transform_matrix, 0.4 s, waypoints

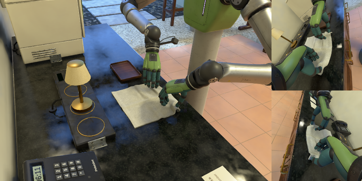R 428 185 24, 3 6 -100, 43 90 7, 31, tips 15 24 124, 21 69 125, 4 70 125, -13 70 122, -28 72 109. L 433 341 28, 4 -6 -100, -61 79 -8, 30, tips 15 -24 125, 21 -69 125, 4 -69 125, -12 -70 122, -28 -72 109. Camera 869 924 600, -34 -73 -59, -91 42 1
right matrix: -0.903 0.429 0.027 0.428 0.430 0.901 0.062 0.185 0.003 0.068 -0.998 0.024; gripper: 0.031; thumb: 0.015 0.024 0.124; index: 0.021 0.069 0.125; middle: 0.004 0.070 0.125; ring: -0.013 0.070 0.122; little: -0.028 0.072 0.109
left matrix: -0.789 -0.612 0.045 0.433 -0.614 0.787 -0.064 0.341 0.004 -0.078 -0.997 0.028; gripper: 0.030; thumb: 0.015 -0.024 0.125; index: 0.021 -0.069 0.125; middle: 0.004 -0.069 0.125; ring: -0.012 -0.070 0.122; little: -0.028 -0.072 0.109

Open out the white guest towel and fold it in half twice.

right matrix: -0.751 0.658 0.042 0.427 0.660 0.749 0.054 0.183 0.004 0.068 -0.998 0.032; little: -0.027 0.071 0.109
left matrix: -0.657 -0.752 0.054 0.430 -0.754 0.655 -0.057 0.344 0.007 -0.078 -0.997 0.037; thumb: 0.015 -0.024 0.124; middle: 0.004 -0.070 0.125
